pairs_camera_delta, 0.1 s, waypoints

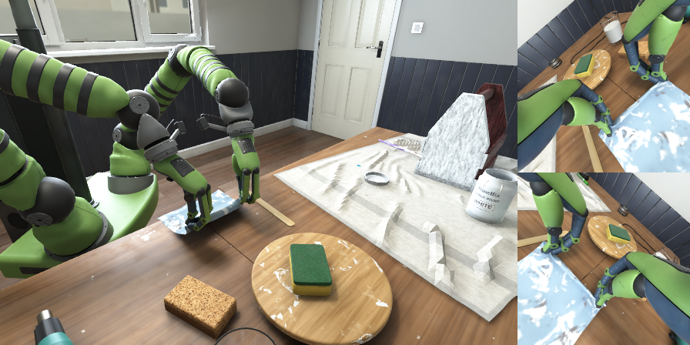R -148 105 617, -8 86 50, 86 31 -40, 0, tips 14 36 146, 23 46 142, 6 48 144. L -39 61 708, -6 85 52, -47 -49 74, 0, tips 14 -34 146, 23 -47 143, 6 -48 143. Camera 440, 1 -89 -46

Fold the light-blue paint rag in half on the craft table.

R: position x=+31 y=+14 z=-32 rotation rx=-0.2 ry=-3.4 rz=-2.3 thumb thumb_x=+1 thumb_y=+11 thumb_z=-1 index index_x=-1 index_y=-3 index_z=-1 middle middle_x=+0 middle_y=-4 middle_z=-2 | L: position x=+32 y=+14 z=-31 rotation rx=-1.0 ry=+2.5 rz=+0.3 thumb thumb_x=+1 thumb_y=-12 thumb_z=-1 index index_x=-2 index_y=+6 index_z=-2 middle middle_x=+0 middle_y=+3 middle_z=-1
